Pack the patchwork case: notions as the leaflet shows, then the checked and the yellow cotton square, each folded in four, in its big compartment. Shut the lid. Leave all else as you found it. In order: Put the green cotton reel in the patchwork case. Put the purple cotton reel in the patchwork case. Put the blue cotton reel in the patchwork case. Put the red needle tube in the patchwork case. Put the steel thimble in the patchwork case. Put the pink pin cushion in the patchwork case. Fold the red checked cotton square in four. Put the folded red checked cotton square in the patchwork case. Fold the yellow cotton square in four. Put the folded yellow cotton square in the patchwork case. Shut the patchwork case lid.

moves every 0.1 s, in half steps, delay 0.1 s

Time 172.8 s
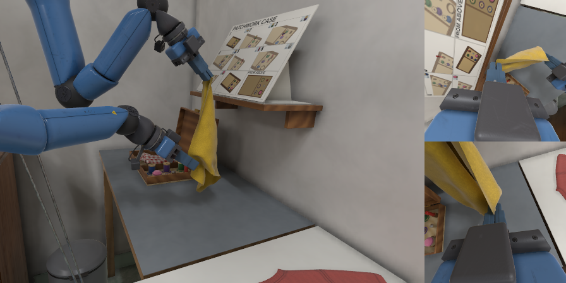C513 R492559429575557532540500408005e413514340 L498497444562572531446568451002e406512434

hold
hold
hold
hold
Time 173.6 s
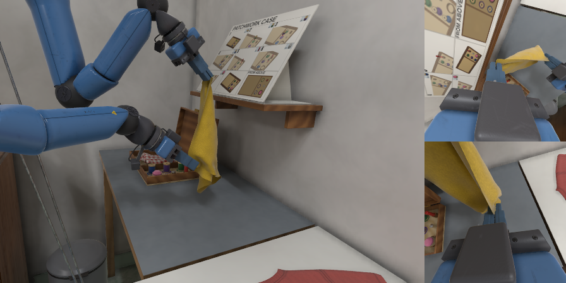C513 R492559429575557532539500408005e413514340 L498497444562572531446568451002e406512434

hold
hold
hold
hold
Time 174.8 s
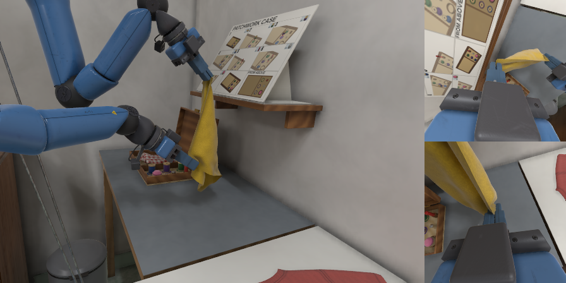C513 R492559429575557532539500408005e413514340 L498497444562572531446568451002e406512434

hold
hold
hold
hold
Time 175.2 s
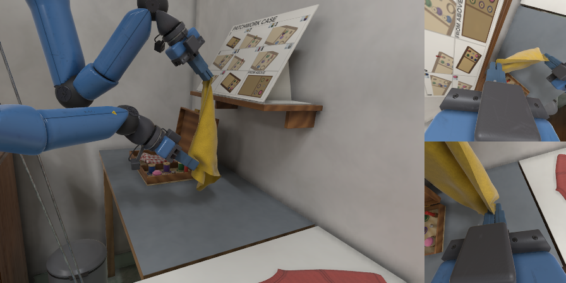C513 R492559429575557532539500408005e413514340 L498497444562572531446568451002e406512434

hold
hold
hold
hold
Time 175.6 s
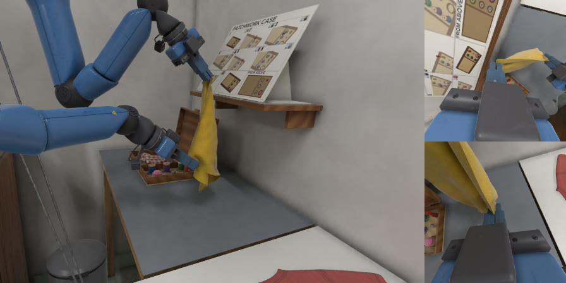C513 R492559429575557532539500408005e413514340 L498497444562572531446568451002e406512434

hold
hold
hold
hold
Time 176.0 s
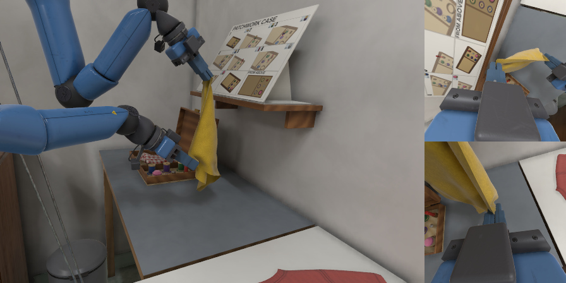C513 R492559429575557532539500408005e413514340 L498497444562572531446568451002e406512434

hold
hold
hold
hold
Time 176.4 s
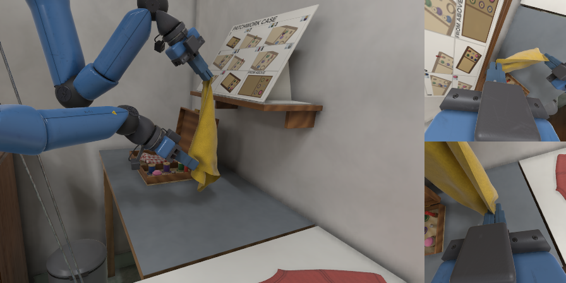C513 R492559430575557532539500408005e413514340 L498497444562572531446568451002e406512434

hold
hold
hold
hold
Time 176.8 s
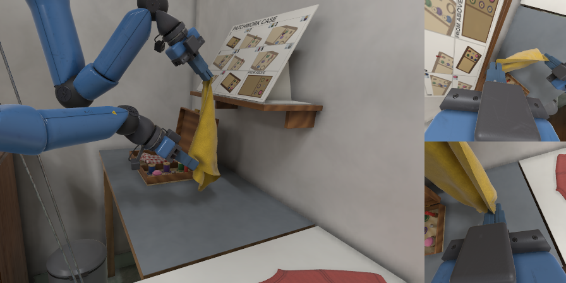C513 R492559429575557532539500408005e413514340 L498497444562572531446568451002e406512434

hold
hold
hold
hold
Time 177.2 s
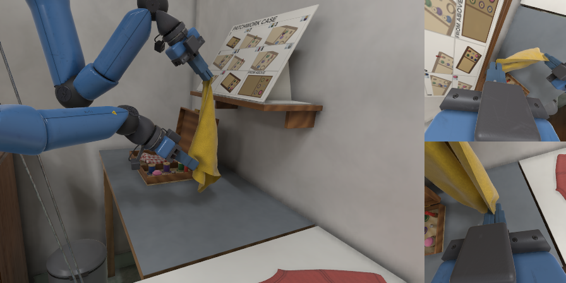C513 R492559429575557532539500408005e413514340 L498497444562572531446568451002e406512434

hold
hold
hold
hold
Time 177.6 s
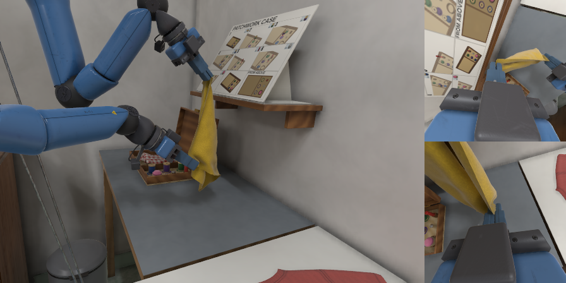C513 R492559429575557532539500408005e413514340 L498497444562572531446568451002e406512434

hold
hold
hold
hold
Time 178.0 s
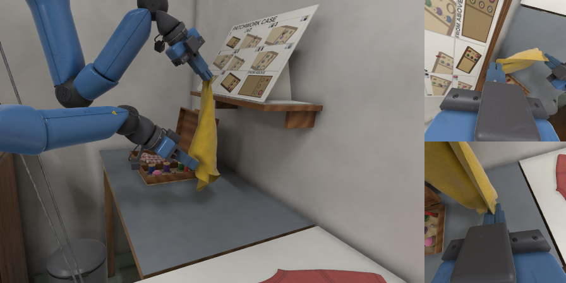C513 R492559429575557532539500408005e413514340 L498497444562572531446568451002e406512434

hold
hold
hold
hold
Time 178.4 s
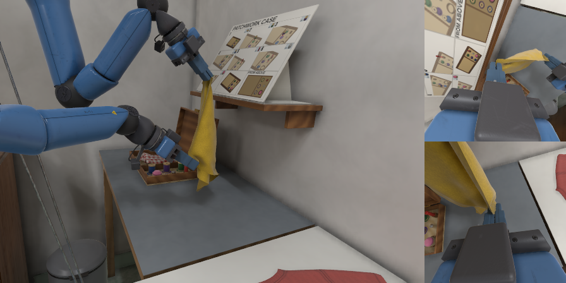C513 R492559430575557532539500408005e413514340 L498497444562572531446568451002e406512434

hold
hold
hold
hold
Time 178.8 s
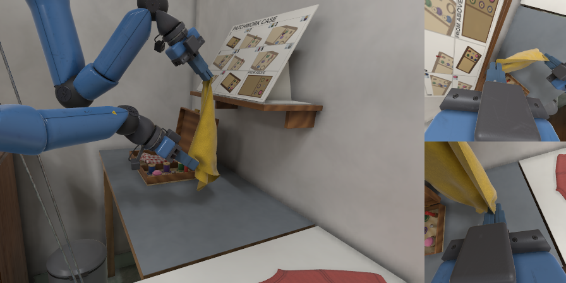C513 R492559429575557532539500408005e413514340 L498497444562572531446568451002e406512434

hold
hold
hold
hold
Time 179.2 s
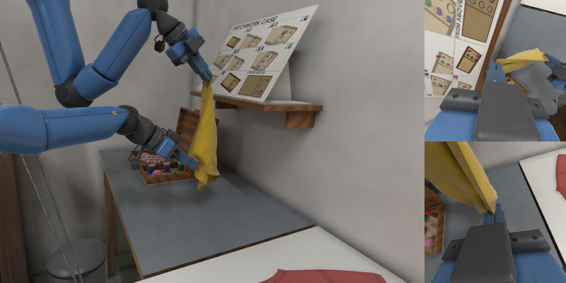C513 R492559429575557532539500408005e413514340 L498497444562572531446568451002e406512434

hold
hold
hold
hold
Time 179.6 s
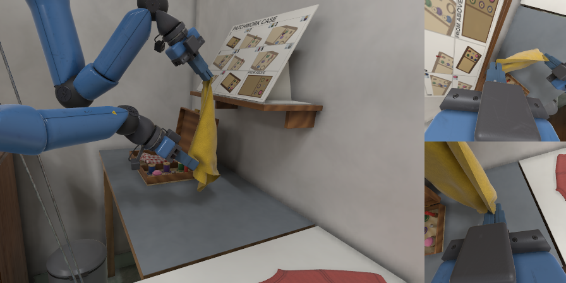C513 R492559430575557532539500408005e413514340 L498497444562572531446568451002e406512434

hold
hold
hold
hold
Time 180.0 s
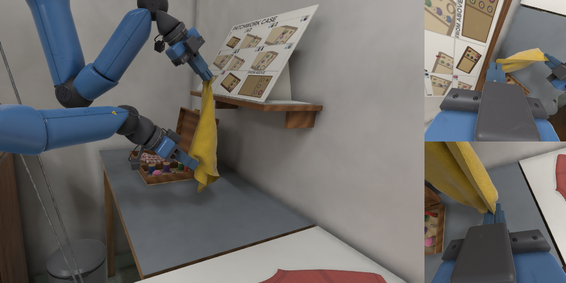C513 R492559429575557532539500408005e413514340 L498497444562572531446568451002e406512434

hold
hold
hold
hold
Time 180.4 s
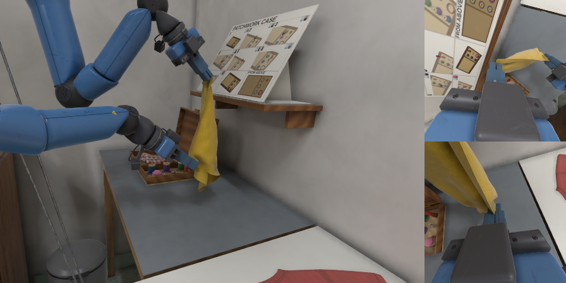C513 R492559429575557532539500408005e413514340 L498497444562572531446568451002e406512434

hold
hold
hold
hold
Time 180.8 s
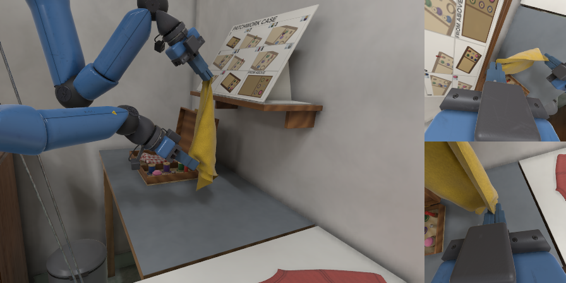C513 R492559429575557532539500408005e413514340 L498497444562572531446568451002e406512434

hold
hold
hold
hold
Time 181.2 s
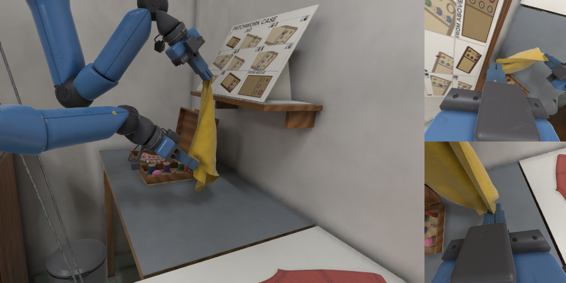C513 R492559429575557532539500408005e413514340 L498497444562572531446568451002e406512434

hold
hold
hold
hold
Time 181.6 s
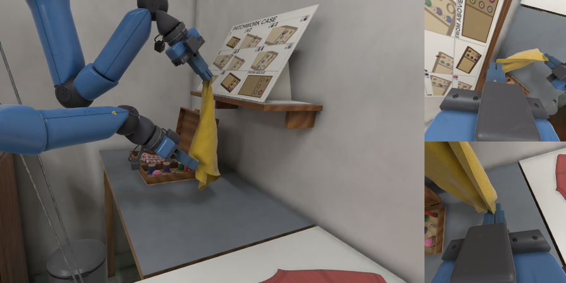C513 R492559429575557532539500408005e413514340 L498497444562572531446568451002e406512434

hold
hold
hold
hold
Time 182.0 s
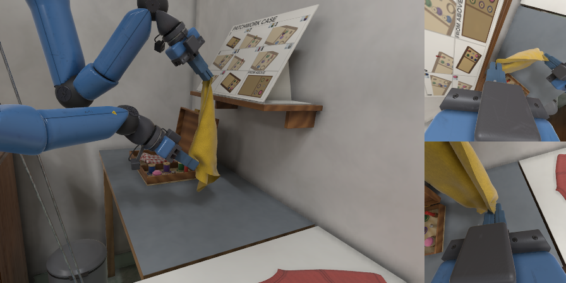C513 R492559429575557532539500408005e413514340 L498497444562572531446568451002e406512434

hold
hold
hold
hold
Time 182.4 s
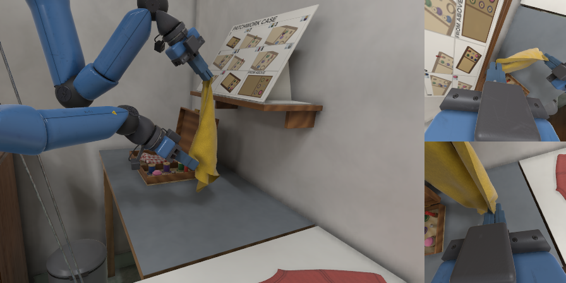C513 R492559429575557532539500408005e413514340 L498497444562572531446568451002e406512434

hold
hold
hold
hold
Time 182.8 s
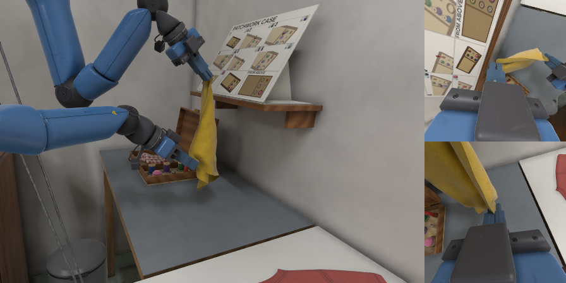C513 R492559429575557532539500408005e413514340 L498497444562572531446568451002e406512434

hold
hold
hold
hold
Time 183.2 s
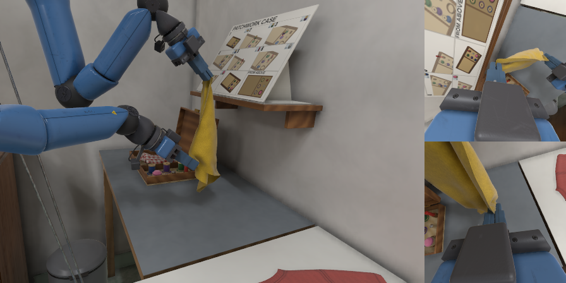C513 R492559430575557532539500408005e413514340 L498497444562572531446568451002e406512434

hold
hold
hold
hold
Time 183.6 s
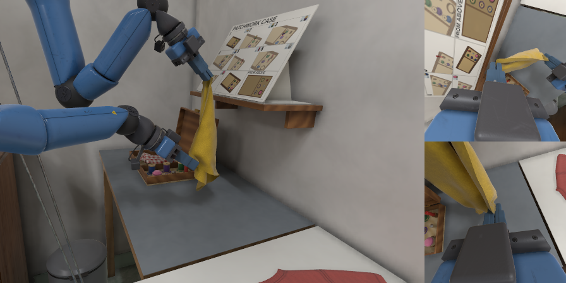C513 R492559429575557532539500408005e413514340 L498497444562572531446568451002e406512434

hold
hold
hold
hold
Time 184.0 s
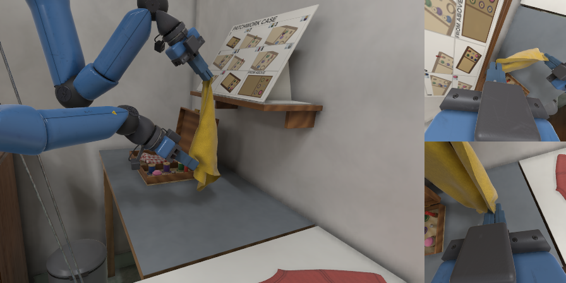C513 R492559429575557532539500408005e413514340 L498497444562572531446568451002e406512434

hold
hold
hold
hold
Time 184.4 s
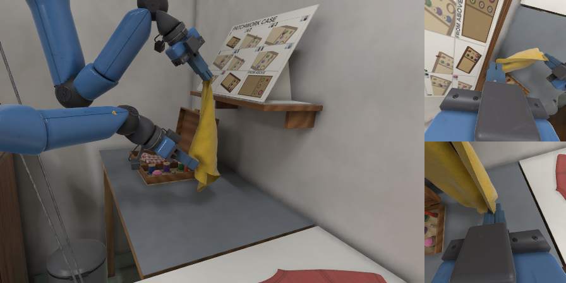C513 R492559429575557532539500408005e413514340 L498497444562572531446568451002e406512434

hold
hold
hold
hold
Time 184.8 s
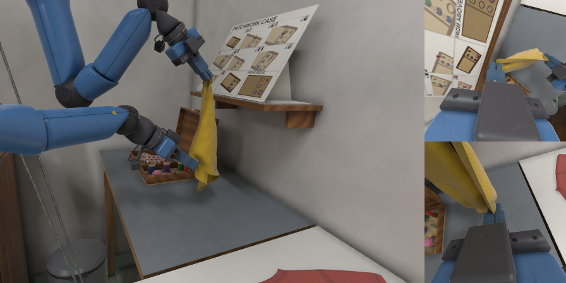C513 R492559429575557532539500408005e413514340 L498497444562572531446568451002e406512434

hold
hold
hold
hold
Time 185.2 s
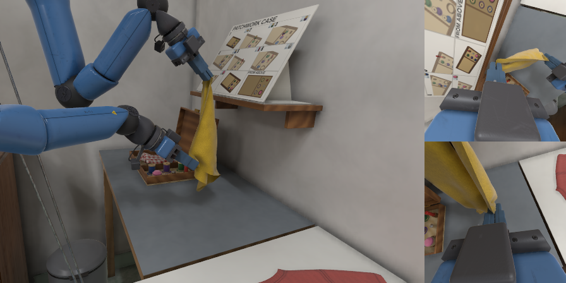C513 R492559429575557532539500408005e413514340 L498497444562572531446568451002e406512434

hold
hold
hold
hold
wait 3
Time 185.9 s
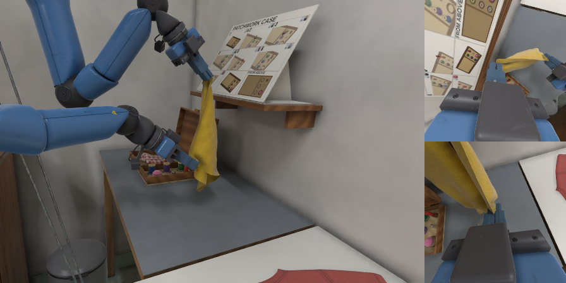C513 R492559429575557532539500408005e413514340 L498497444562572531446568451002e406512434

hold
hold
hold
hold
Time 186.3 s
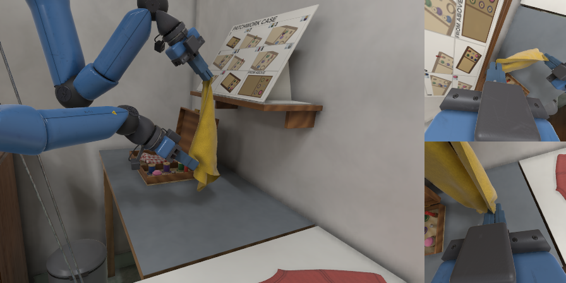C513 R492559429575557532539500408005e413514340 L498497444562572531446568451002e406512434

hold
hold
hold
hold
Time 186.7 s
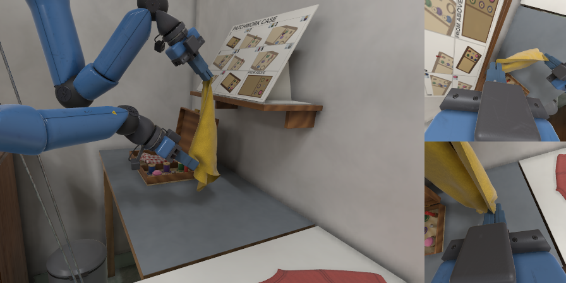C513 R492559429575557532539500408005e413514340 L498497444562572531446568451002e406512434

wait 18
R498498501500500500523
hold
R500500500
hold
hold
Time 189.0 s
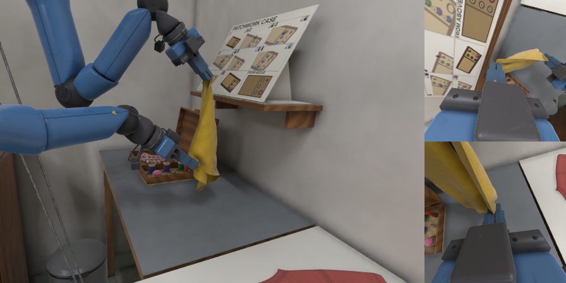C513 R492559430575557532539500408017e413514340 L498497444562572531446568451002e406512434

hold
hold
hold
hold
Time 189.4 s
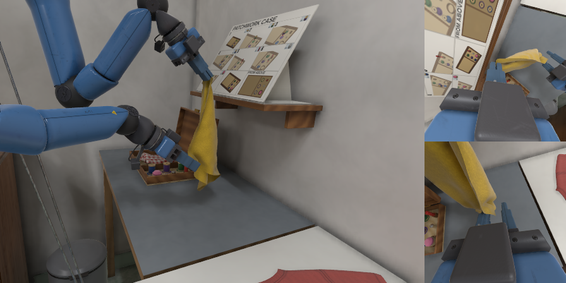C513 R492559430575557532539500408028e413514340 L498497444562572531446568451002e406512434

hold
R497498497
R491494492
R490494489502498499500
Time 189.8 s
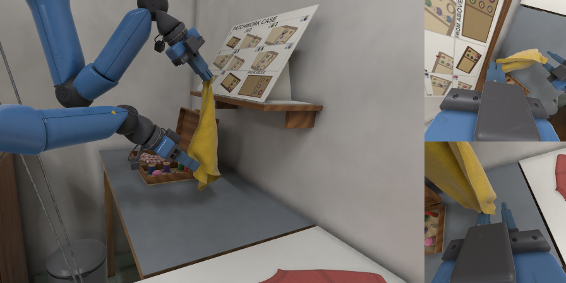C513 R491558429575557532539500408028e412514339 L498497444562572531446568451002e406512434

R496496487502492499500
R504498486502486499500
R508500485499484498500
R511500488501488497500
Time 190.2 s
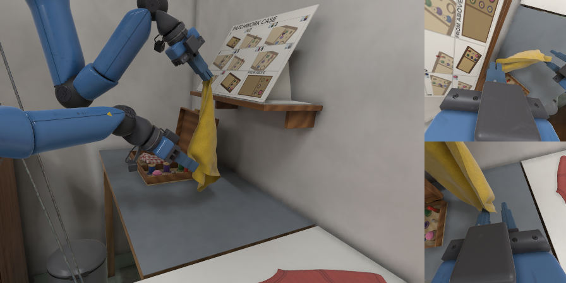C513 R491558426573556539548500412028e410514334 L498497444562572531446568451002e406512434

R515502495502494499500
R515502501
hold
R500500500
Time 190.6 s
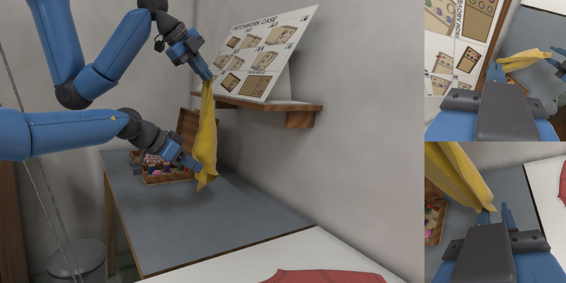C513 R494558425572556542550501413028e410514334 L498497444562572531446568451002e406512434

hold
hold
hold
hold
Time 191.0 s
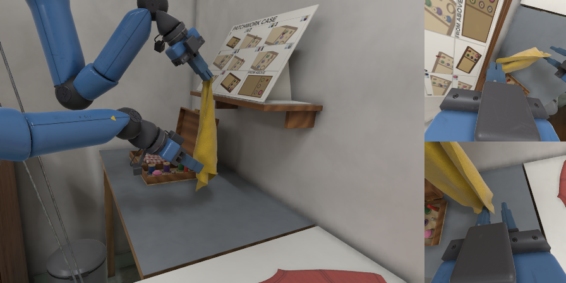C513 R494558425572556542550501413028e410514334 L498497444562572532446568451002e406512434

hold
hold
hold
hold
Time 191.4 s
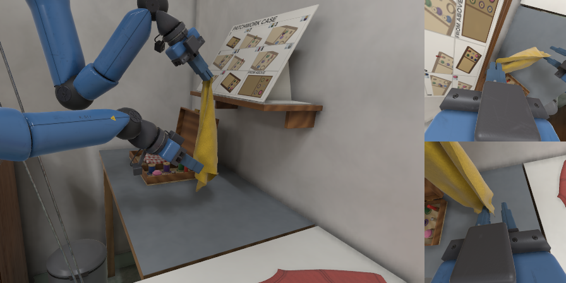C513 R494558425572556542550501413028e410514334 L498497444562572531446568451002e406512434

hold
hold
hold
hold
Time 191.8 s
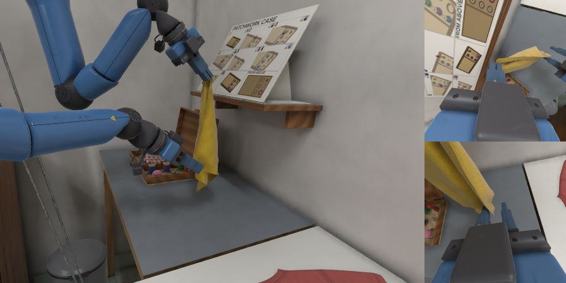C513 R494558425572556542550501413028e410514334 L498497444562572531446568451002e406512434

hold
hold
hold
hold
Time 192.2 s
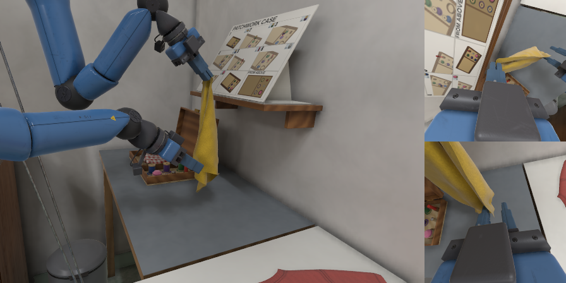C513 R494558425572556542550501413028e410514334 L498497444562572531446568451002e406512434

hold
hold
hold
hold
hold
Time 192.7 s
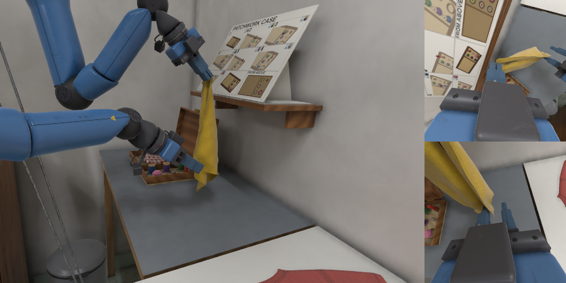C513 R494558425572556542550501413028e410514334 L498497444562572531446568451002e406512434

hold
hold
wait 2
R506504498
R510510497
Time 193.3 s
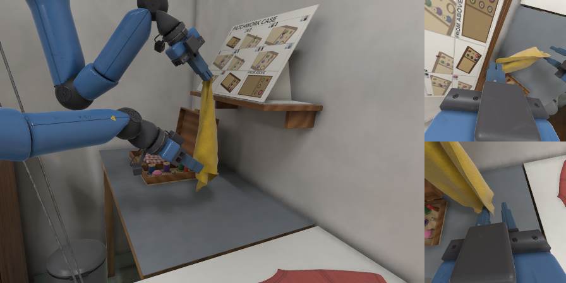C513 R494559425572556542550501413028e410514334 L498497444562572531446568451002e406512434

R508506498
hold
R500500500
hold
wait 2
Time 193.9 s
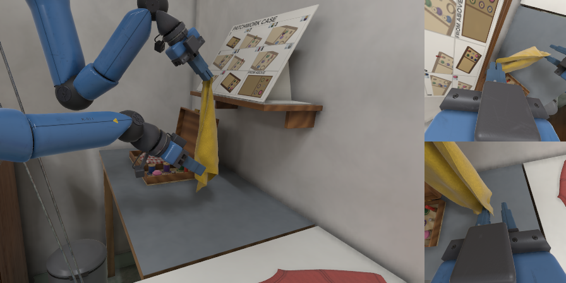C513 R495560425572556542550501413028e410514334 L498497444562572531446568451002e406512434

hold
R500500500500500500472
hold
hold
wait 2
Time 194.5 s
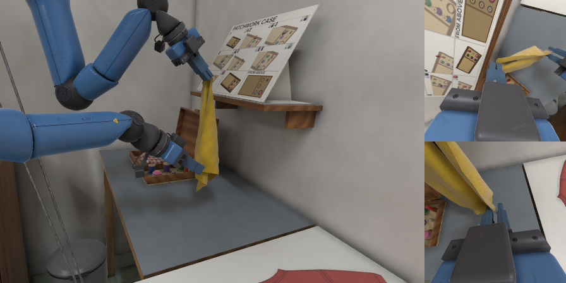C513 R495560425572556542550501413002e410514334 L498497444562572531446568451002e406512434

hold
hold
hold
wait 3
R503490495493494498500 L499500504
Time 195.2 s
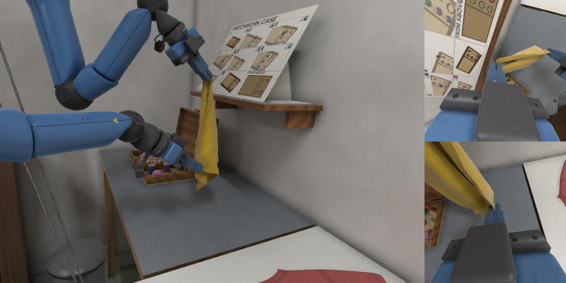C513 R495560425572556542550501413001e410514334 L498497444562572531446568451002e406512434

R508480491486488496500 L497500509497502499500
R512472486482484495500 L496502514496504499500
R515464482479480494500 L495502516497506499500
R517460480475478494500 L494502519497506499500
